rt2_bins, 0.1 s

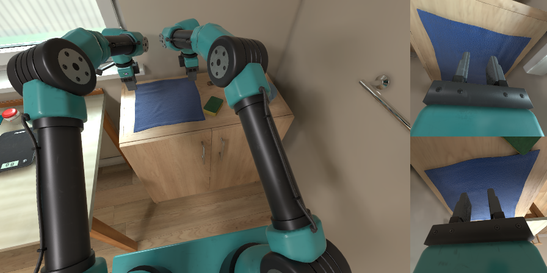R 797 -87 136, -1 0 -100, -100 -6 1, 35. L 781 174 135, 0 0 -100, 100 6 0, 35. Camera 43 -13 692, 58 -11 -80, -18 -98 0

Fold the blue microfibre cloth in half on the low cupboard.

0 129 128 112 128 128 128 160 128 129 112 128 128 128 159
